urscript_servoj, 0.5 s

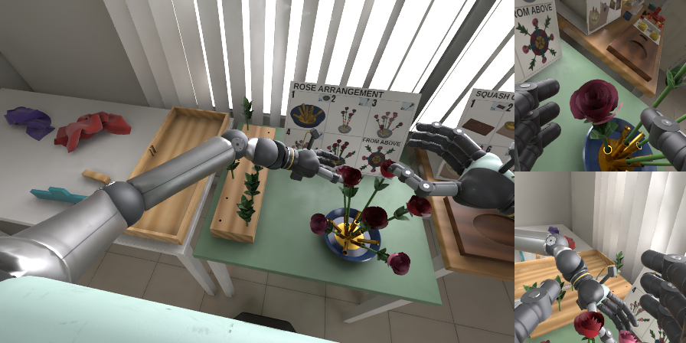R joints -8 39 31 131 -64 19 141, 465 -209 403, 51 85 -8, 85 -50 14, 74, tips 0 -47 145, 23 45 146, 0 45 146, -23 45 146. L joints 42 21 -56 84 -40 2 157, 578 -137 182, 19 -91 -38, -84 -35 42, 74, tips 0 47 145, 23 -45 147, 0 -45 147, -23 -45 146. Torso joints 780. Base. Camera 126 12 739, 59 11 -80, 18 -98 0
servoj([-0.1320, 0.6722, 0.5335, 2.2819, -1.1140, 0.3335, 2.4552]) # right
rq_move(106) # right
set_thumb([0.000, -0.047, 0.145]) # right
set_index([0.023, 0.045, 0.146]) # right
set_middle([0.000, 0.045, 0.146]) # right
set_ring([-0.023, 0.045, 0.146]) # right
servoj([0.7398, 0.3685, -0.9784, 1.4643, -0.7042, 0.0274, 2.7347]) # left
rq_move(105) # left
set_thumb([0.000, 0.047, 0.145]) # left
set_index([0.023, -0.045, 0.147]) # left
set_middle([0.000, -0.045, 0.147]) # left
set_ring([-0.023, -0.045, 0.146]) # left
set_torso([0.780])
set_base([0.000, 0.000, 0.0000])

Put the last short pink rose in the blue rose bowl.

servoj([0.2641, 0.7369, 0.0184, 2.0473, -1.1533, 0.2679, 2.3229]) # right
rq_move(105) # right
set_thumb([0.000, -0.046, 0.145]) # right
servoj([0.7591, 0.5411, -0.9044, 1.6558, -0.8126, 0.0033, 2.8029]) # left
rq_move(106) # left
set_base([0.000, 0.000, 0.0001])
